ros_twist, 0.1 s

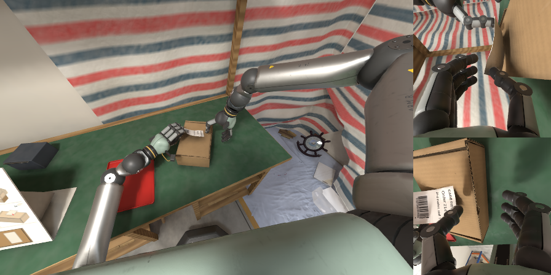R 569 -137 839, 10 33 -94, -26 -90 -34, 69, tips 0 -44 145, 23 42 147, 0 42 147, -23 43 147. L 575 30 882, 62 -78 -4, 11 14 -98, 20, tips 0 21 145, 23 -16 147, 0 -16 147, -23 -16 147. Base. Head -10 50. Camera 130 -14 1353, 63 -11 -77, -17 -99 0

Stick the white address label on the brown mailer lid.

right_twist: {linear: {x: -0.008, y: -0.016, z: 0.017}, angular: {x: 0.00, y: 0.00, z: 0.00}}
right_gripper: {position: 0.070}
right_thumb: {thumb_x: 0.000, thumb_y: 0.000, thumb_z: 0.000}
right_index: {index_x: 0.000, index_y: 0.000, index_z: 0.000}
right_middle: {middle_x: 0.000, middle_y: 0.000, middle_z: 0.000}
right_ring: {ring_x: 0.000, ring_y: 0.000, ring_z: 0.000}
left_twist: {linear: {x: -0.004, y: -0.031, z: 0.009}, angular: {x: 0.00, y: 0.00, z: 0.00}}
left_gripper: {position: 0.019}
left_thumb: {thumb_x: 0.000, thumb_y: 0.000, thumb_z: 0.000}
left_index: {index_x: 0.000, index_y: 0.000, index_z: 0.000}
left_middle: {middle_x: 0.000, middle_y: 0.000, middle_z: 0.000}
left_ring: {ring_x: 0.000, ring_y: 0.000, ring_z: 0.000}
cmd_vel: {linear: {x: 0.000, y: 0.000}, angular: {z: 0.00}}
head: {pan: 0.00, tilt: 0.00}
